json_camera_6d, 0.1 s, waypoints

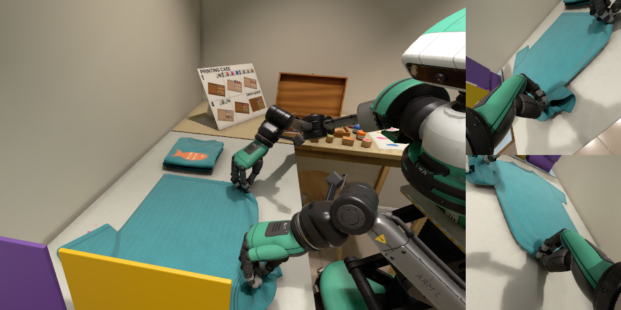R 42 94 707, -4 88 47, -86 21 -46, 0, tips 15 52 119, 24 50 124, 4 58 125, -12 51 122, -28 52 109. L 58 211 445, -4 88 47, 93 20 -30, 0, tips 12 -46 121, 18 -56 125, 4 -55 124, -12 -50 122, -28 -53 109. Base. Camera 438, 5 -88 -47
{"right": {"position": [0.042, 0.094, 0.707], "rotation": [0.508, 0.424, -0.750, -0.861, 0.212, -0.463], "gripper": 0.000, "thumb": [0.015, 0.052, 0.119], "index": [0.024, 0.050, 0.124], "middle": [0.004, 0.058, 0.125], "ring": [-0.012, 0.051, 0.122], "little": [-0.028, 0.052, 0.109]}, "left": {"position": [0.058, 0.211, 0.445], "rotation": [0.364, -0.422, 0.831, 0.931, 0.203, -0.304], "gripper": 0.000, "thumb": [0.012, -0.046, 0.121], "index": [0.018, -0.056, 0.125], "middle": [0.004, -0.055, 0.124], "ring": [-0.012, -0.050, 0.122], "little": [-0.028, -0.053, 0.109]}, "base": [0.000, 0.000, 0.000]}

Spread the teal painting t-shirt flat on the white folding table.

{"right": {"position": [0.031, 0.081, 0.702], "rotation": [0.393, 0.445, -0.805, -0.919, 0.155, -0.363], "gripper": 0.000, "thumb": [0.019, 0.072, 0.107], "index": [0.020, 0.038, 0.118], "middle": [0.004, 0.046, 0.121], "ring": [-0.012, 0.051, 0.122], "little": [-0.028, 0.053, 0.109]}, "left": {"position": [0.025, 0.172, 0.432], "rotation": [0.368, -0.420, 0.830, 0.929, 0.209, -0.306], "gripper": 0.000, "thumb": [0.020, -0.073, 0.106], "index": [0.020, -0.038, 0.117], "middle": [0.005, -0.048, 0.121], "ring": [-0.012, -0.052, 0.122], "little": [-0.028, -0.054, 0.109]}, "base": [0.000, 0.000, 0.000]}
